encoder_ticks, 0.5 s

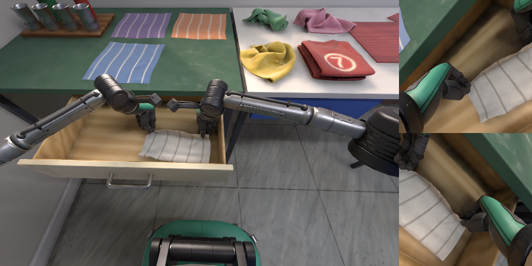R joints 80 26 -85 98 51 -77 67, 492 9 666, -34 0 -94, 93 14 -34, 0, tips 14 43 124, 19 51 126, 4 46 125, -13 47 122, -28 49 110. L joints 53 53 -51 108 52 -77 38, 502 202 670, -34 0 -94, -93 13 34, 0, tips 14 -43 124, 20 -52 125, 4 -50 125, -13 -51 121, -28 -52 109. Torso joints 134. Base. Camera 198 3 1151, 52 3 -85, 4 -100 -1
2955,2344,1076,3167,2625,1174,2810,0,14,43,124,19,51,126,4,46,125,-13,47,122,-28,49,110,2649,2651,1464,3280,2635,1173,2483,0,14,-43,124,20,-52,125,4,-50,125,-13,-51,121,-28,-52,109,134,0,0,2048

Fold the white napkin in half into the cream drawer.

2965,2345,1087,3174,2637,1158,2807,0,18,66,114,20,37,120,5,40,122,-13,47,122,-28,49,110,2654,2657,1471,3300,2644,1156,2490,27,15,-24,125,21,-69,125,4,-69,125,-13,-70,121,-27,-68,109,134,0,0,2048
